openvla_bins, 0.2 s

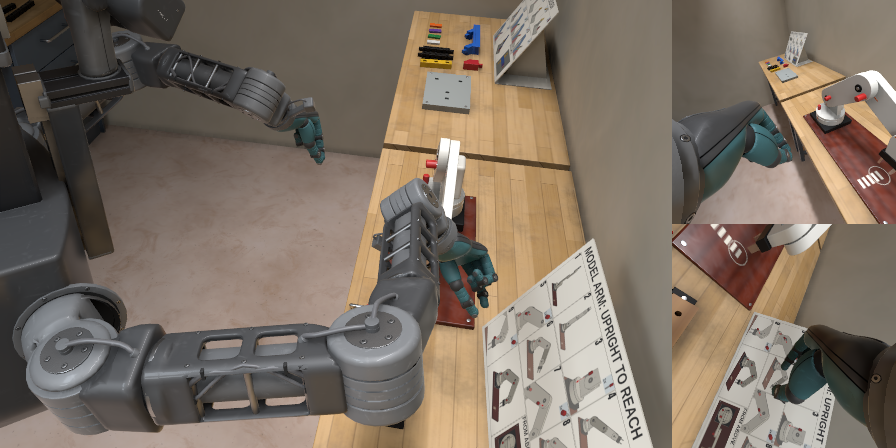R 238 136 1070, 38 93 0, 58 -24 78, 15, tips 15 26 124, 15 68 125, 6 43 74, -10 40 66. L -34 -135 1275, 32 78 54, -21 62 -76, 0, tips 15 -42 124, 17 -53 126, 7 -44 68, -10 -41 61. Base. Camera 978, 3 -78 -63

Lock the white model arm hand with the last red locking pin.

128 128 128 128 128 128 41 128 128 128 128 128 128 128 128 128 128 128 128 128 128 128 128 128 128 0 127 129 128 128 128 128 128 128 128 128 128 128 116 114 153
